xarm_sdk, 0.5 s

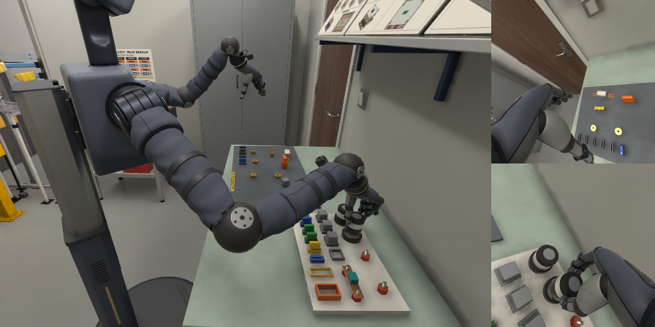R 543 -531 92, -2 -3 -100, 99 -11 -2, 41, tips 15 17 124, 24 73 125, 6 74 126, -10 42 56, -22 42 51. L 616 69 339, 0 0 -100, -100 0 0, 96, tips 15 12 123, 21 -106 124, 4 -106 125, -13 -107 122, -28 -104 102. Base. Camera -74 -816 572, 53 72 -45, 81 -59 0
right.set_servo_cartesian([542.6, -530.9, 91.8, -179.0, 1.7, 83.8])
right.set_gripper_position(362)
right.move_thumb(15.3, 17.2, 124.4)
right.move_index(23.5, 72.6, 125.0)
right.move_middle(6.4, 73.6, 125.7)
right.move_ring(-10.3, 41.8, 55.9)
right.move_little(-21.8, 41.6, 50.9)
left.set_servo_cartesian([615.6, 68.8, 339.5, 180.0, 0.0, -90.0])
left.set_gripper_position(850)
left.move_thumb(15.0, 12.0, 123.1)
left.move_index(21.1, -105.6, 124.2)
left.move_middle(4.0, -106.2, 125.3)
left.move_ring(-12.6, -106.9, 121.5)
left.move_little(-28.1, -104.4, 102.2)
base.move(0.0, 0.0, 0.0)

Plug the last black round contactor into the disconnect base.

right.set_servo_cartesian([542.1, -532.2, 84.4, -179.1, 2.0, 83.8])
right.set_gripper_position(229)
right.move_thumb(16.2, 34.4, 121.2)
right.move_index(22.5, 64.3, 123.3)
right.move_middle(6.2, 64.1, 123.1)
right.move_ring(-10.1, 41.6, 56.4)
right.move_little(-21.3, 41.2, 51.6)
left.set_servo_cartesian([615.2, 69.7, 339.7, 180.0, 0.0, -90.0])
